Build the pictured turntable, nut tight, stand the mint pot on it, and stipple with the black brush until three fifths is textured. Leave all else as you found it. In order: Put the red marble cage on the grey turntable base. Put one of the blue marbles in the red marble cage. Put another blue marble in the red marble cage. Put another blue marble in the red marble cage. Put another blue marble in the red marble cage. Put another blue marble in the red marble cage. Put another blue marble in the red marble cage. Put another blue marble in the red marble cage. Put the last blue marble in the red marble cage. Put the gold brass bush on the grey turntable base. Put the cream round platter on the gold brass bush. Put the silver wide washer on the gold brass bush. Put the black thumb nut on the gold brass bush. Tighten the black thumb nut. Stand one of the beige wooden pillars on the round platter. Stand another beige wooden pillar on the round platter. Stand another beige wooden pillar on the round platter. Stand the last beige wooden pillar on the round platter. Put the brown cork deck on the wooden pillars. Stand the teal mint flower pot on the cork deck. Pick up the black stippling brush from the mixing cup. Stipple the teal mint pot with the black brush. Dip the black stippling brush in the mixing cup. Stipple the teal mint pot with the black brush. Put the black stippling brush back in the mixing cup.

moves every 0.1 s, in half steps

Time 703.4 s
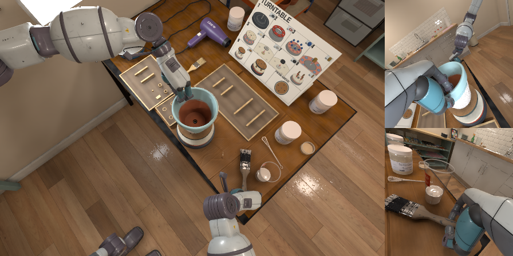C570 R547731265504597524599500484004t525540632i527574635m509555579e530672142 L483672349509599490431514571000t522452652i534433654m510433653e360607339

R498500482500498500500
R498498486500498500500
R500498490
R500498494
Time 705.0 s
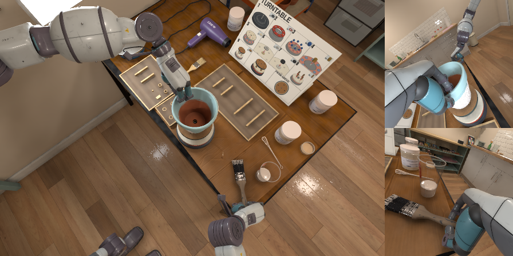C570 R547731253499597524600499508004t525540632i527574635m509555579e534664124 L483672349509599490431514571000t522452652i534433654m510433653e360607339

R509500470502476502500
R511500472502476502500
R515500474500476500500
R519500478500476500500
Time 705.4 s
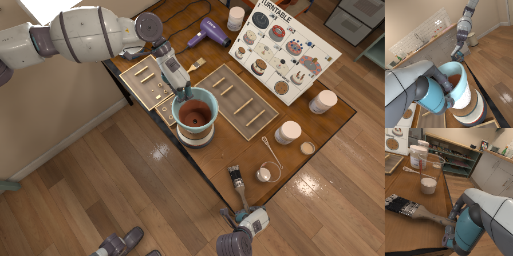C570 R549731248495597523597499523004t525540632i527574635m509555579e536658115 L483672349509599490431514571000t522452652i534433654m510433653e360607339

R524502479500478502500
R526502479502478502500e513462466
R526500479502476500500
R528498481502476500500 Li498510496
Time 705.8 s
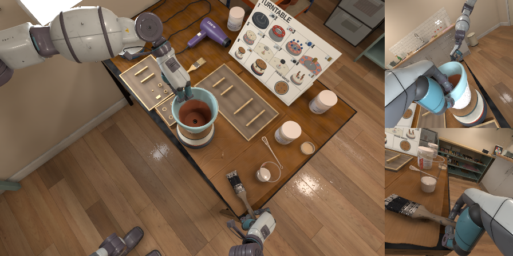C570 R554731243491597522591499540004t525540632i527574635m509555579e539651108 L483672349509599490431514571000t522452652i534433654m510433653e360607339

R528498483500476502500
R530500481500478502500
R530500481500478500500
R530502485500478500500
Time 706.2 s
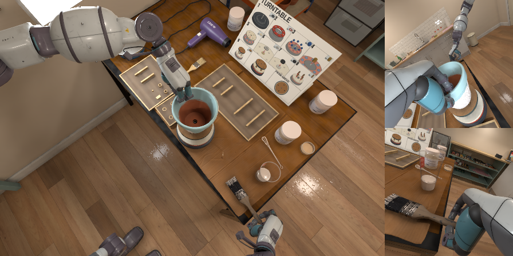C570 R560731239487597520584500554004t525540632i527574635m509555579e540645103 L483672349509599490431514571000t522452652i534433654m510433654e360607339

R528504489502480500500
R526506491500484500500
R518506494500490500500
R510506498498494500500
